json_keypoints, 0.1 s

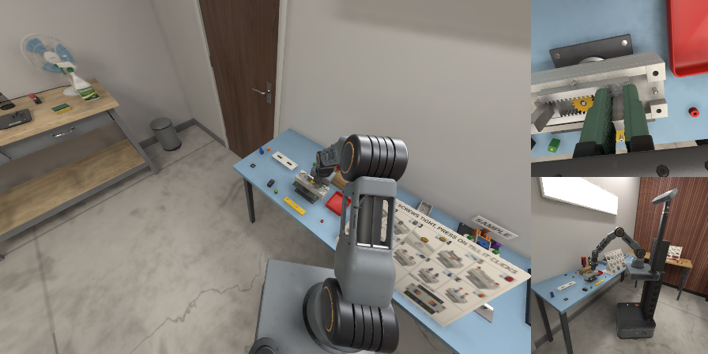R 571 -1 938, 14 -10 -98, -59 -81 0, 12. Base. Camera 15 179 1617, 63 10 -77, 16 -99 0
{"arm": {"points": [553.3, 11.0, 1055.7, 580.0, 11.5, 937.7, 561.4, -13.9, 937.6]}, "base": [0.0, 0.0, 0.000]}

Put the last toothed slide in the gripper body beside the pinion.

{"arm": {"points": [551.1, 12.9, 1054.6, 574.3, 8.6, 936.6, 562.5, -7.5, 936.5]}}
